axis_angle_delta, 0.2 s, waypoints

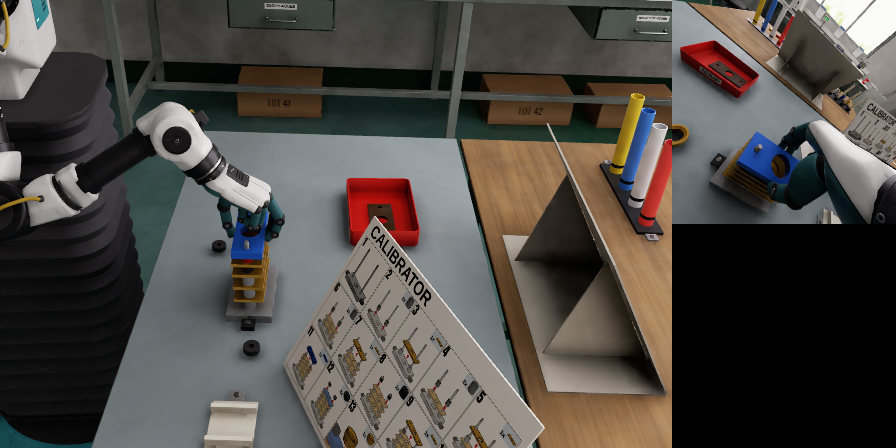R 452 -346 949, 1 0 -100, 100 -9 1, 46, tips 16 15 124, 24 76 126, 7 76 125, -10 43 56, -22 41 51. Base. Camera 498 -1347 1683, 8 81 -58, 100 -8 3

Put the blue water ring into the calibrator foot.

position: 0.0 0.0 0.0; rotation: -0.19 -0.04 -0.98 0.1; gripper: 3.3; thumb: -0.1 0.0 0.0; index: 0.0 -0.1 0.0; middle: 0.0 -0.1 0.0; ring: 0.0 -0.1 0.1; little: 0.1 -0.1 0.1
